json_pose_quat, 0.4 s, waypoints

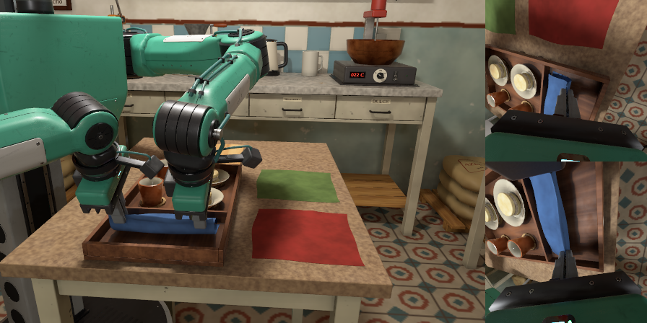R 389 -143 54, -18 38 -91, 36 -83 -42, 2. L 523 -87 52, -17 39 -91, 36 -83 -42, 2. Base. Camera 855 -581 373, -43 84 -34, 89 46 1
{"right": {"position": [0.389, -0.143, 0.054], "rotation": [0.210, -0.956, -0.197, 0.049], "gripper": 0.002}, "left": {"position": [0.523, -0.087, 0.052], "rotation": [0.212, -0.956, -0.197, 0.047], "gripper": 0.002}, "base": [0.000, 0.000, 0.000]}

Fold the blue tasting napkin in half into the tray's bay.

{"right": {"position": [0.395, -0.157, 0.040], "gripper": 0.000}, "left": {"position": [0.528, -0.101, 0.037], "rotation": [0.213, -0.956, -0.197, 0.046], "gripper": 0.000}, "base": [0.000, 0.000, -0.001]}
